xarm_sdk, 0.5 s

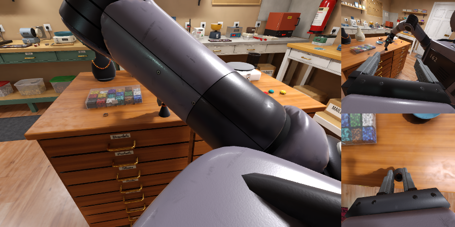R 461 -511 59, 36 -22 -91, -54 -84 -1, 26. L 422 118 272, -15 -99 -7, -99 16 -2, 94. Camera 111 -72 369, 49 -68 -55, -81 -59 0
right.set_servo_cartesian([461.4, -510.5, 59.1, -179.6, -25.0, -32.7])
right.set_gripper_position(233)
left.set_servo_cartesian([422.5, 117.5, 272.0, -166.8, -85.9, -112.2])
left.set_gripper_position(850)

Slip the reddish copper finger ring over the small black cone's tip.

right.set_servo_cartesian([461.6, -510.4, 58.6, -179.6, -25.1, -32.7])
right.set_gripper_position(414)
